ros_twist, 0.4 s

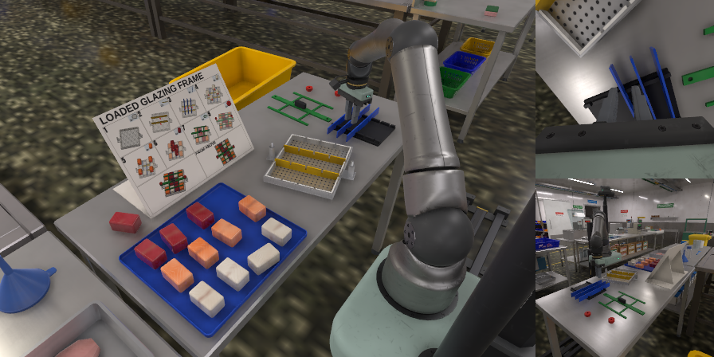R 465 -471 82, 0 0 -100, 95 -31 0, 20. Base. Camera -8 547 749, 48 -58 -65, -78 -63 -1

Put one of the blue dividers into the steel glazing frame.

twist: {linear: {x: -0.015, y: -0.129, z: -0.016}, angular: {x: 0.01, y: 0.01, z: 0.64}}
gripper: {position: 0.020}
cmd_vel: {linear: {x: 0.000, y: 0.000}, angular: {z: 0.000}}
